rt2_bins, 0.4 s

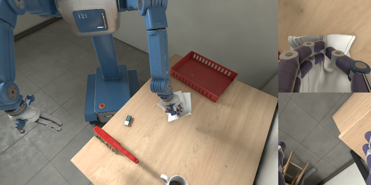R 670 -225 199, 2 0 -100, 0 100 0, 126, tips 0 -75 146, 12 74 147, -12 74 147. L 609 385 88, 6 42 -91, -8 -90 -42, 0, tips 0 9 147, 12 -7 147, -12 -6 148. Camera 996 153 799, -60 6 -80, 13 99 -2

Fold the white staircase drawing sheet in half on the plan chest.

0 128 128 128 128 128 128 0 128 128 128 128 128 128 128 128 128 129 140 140 188 123 127 255 128 128 128 128 128 128 128 128 128
